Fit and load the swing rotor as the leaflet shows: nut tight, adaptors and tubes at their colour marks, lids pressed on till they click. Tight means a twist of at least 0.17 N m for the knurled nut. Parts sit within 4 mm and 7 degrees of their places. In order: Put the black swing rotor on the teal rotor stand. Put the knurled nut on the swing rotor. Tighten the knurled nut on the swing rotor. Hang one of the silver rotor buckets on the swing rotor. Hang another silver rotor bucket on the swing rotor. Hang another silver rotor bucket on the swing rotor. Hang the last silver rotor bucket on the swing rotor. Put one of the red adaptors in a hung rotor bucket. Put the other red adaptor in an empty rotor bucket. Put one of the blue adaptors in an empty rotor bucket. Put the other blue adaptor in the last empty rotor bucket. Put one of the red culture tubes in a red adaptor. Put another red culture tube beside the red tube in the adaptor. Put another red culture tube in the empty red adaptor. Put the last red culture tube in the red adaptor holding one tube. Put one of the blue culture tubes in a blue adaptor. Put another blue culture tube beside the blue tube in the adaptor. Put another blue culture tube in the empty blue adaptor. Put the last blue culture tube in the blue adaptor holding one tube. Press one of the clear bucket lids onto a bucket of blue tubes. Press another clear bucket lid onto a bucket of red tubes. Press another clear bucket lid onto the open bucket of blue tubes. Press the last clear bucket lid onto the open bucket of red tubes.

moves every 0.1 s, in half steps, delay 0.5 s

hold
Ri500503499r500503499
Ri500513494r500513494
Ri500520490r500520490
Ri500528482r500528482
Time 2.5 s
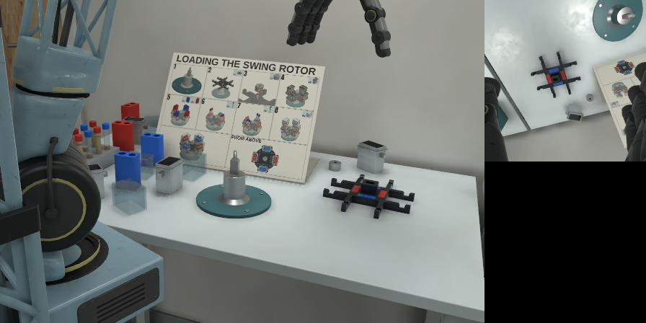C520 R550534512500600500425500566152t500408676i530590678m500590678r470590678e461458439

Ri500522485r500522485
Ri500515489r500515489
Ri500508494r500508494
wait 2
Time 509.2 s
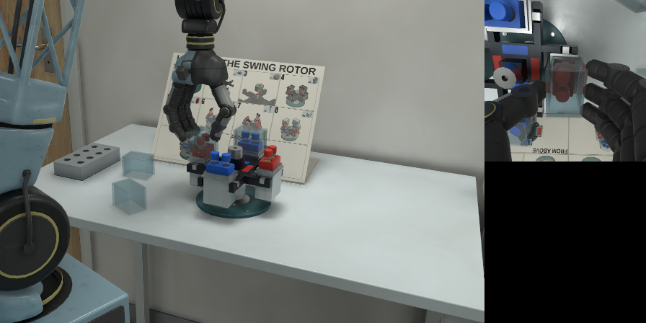C520 R482589533503600493408505539041t500467675i530531678m500531678r470531678e446468441

R502502496504500502500
R502502496506500503500
hold
R501500499504500502500
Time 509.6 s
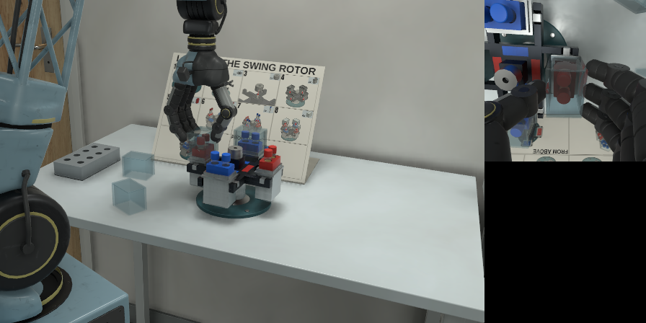C520 R483590533501600495408503539041t500467675i530531678m500531678r470531678e446467440

R501502499506500503500
R500504497
R500504497501500501500m500497500r500494498
R500504500
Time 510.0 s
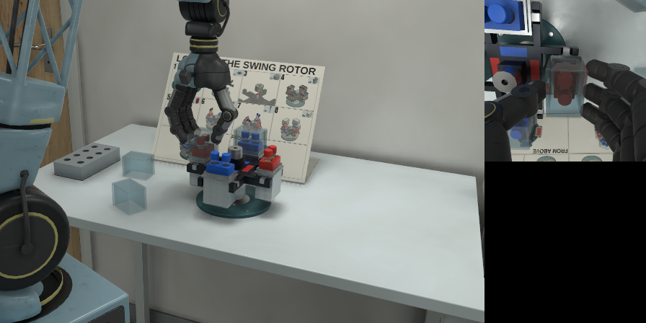C520 R483590532500600498408500539041t500467675i530531678m500531678r470531678e445467438

hold
R500504500
R499506499
hold
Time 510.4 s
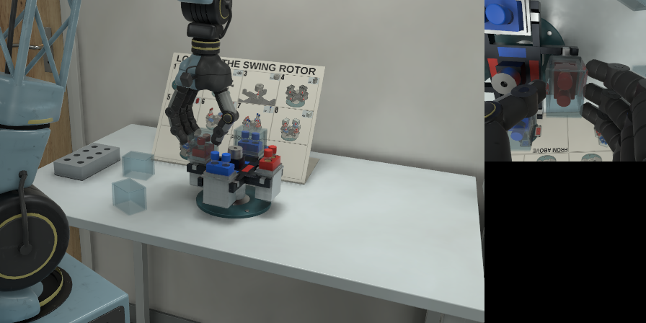C520 R483591532498600501408498539041t500467675i530531678m500532678r470531678e445467437

R500500500
hold
hold
hold
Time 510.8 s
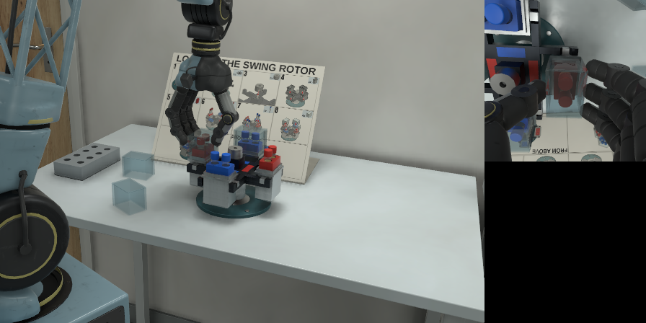C520 R483591532498600501408498539041t500467675i530531678m500532678r470531677e445467437

hold
hold
R501498499
hold
R501498499
R501496499
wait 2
R500498500
hold
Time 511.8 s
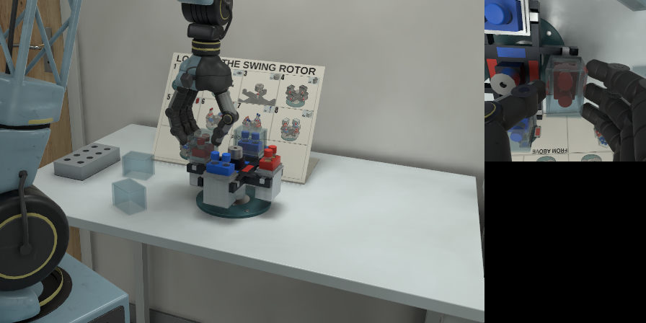C520 R483591532498600501408497539041t500467675i530532678m500532678r470531678e445467437

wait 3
R500500500
R500502500
hold
R499502499
hold
R500502500
hold
hold
Rt500504500i500497500m500498500r500497500
Rt500499500i500499500m500499500r500499500
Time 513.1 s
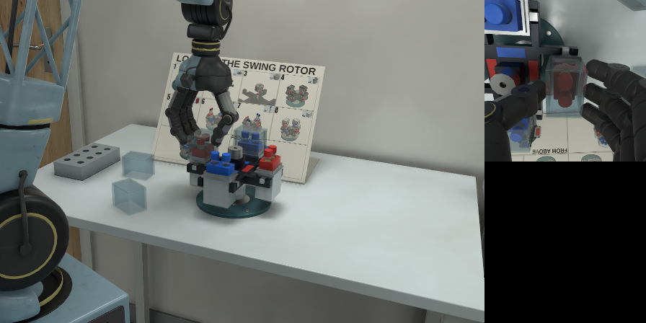C520 R483591532498600501408498539041t500467675i530531678m500532678r470531677e445467437

Ri500501500m500501500r500501500
Rm500501500
Rt500499500i500502500m500502500r500501500
Rm500502500r500502500
Rt500495500i500505500m500505500r500506500
Rt500493500i500506500m500506500r500507500
Rt500494500i500505500r500505500
hold
Rm500501500
hold
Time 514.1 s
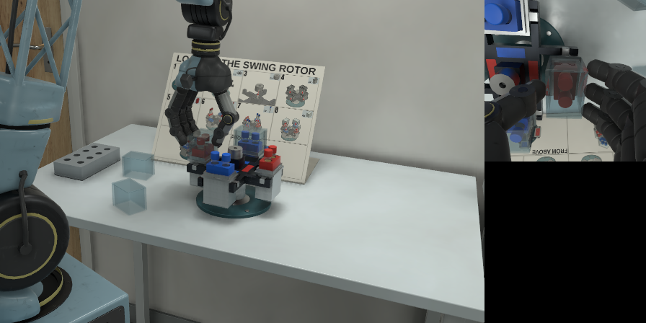C520 R483591532498600501408498539047t500464676i530534678m500535678r470534678e446467438

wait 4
R500494500
R499484499
R499472499
R499460499
R496450501500504500500
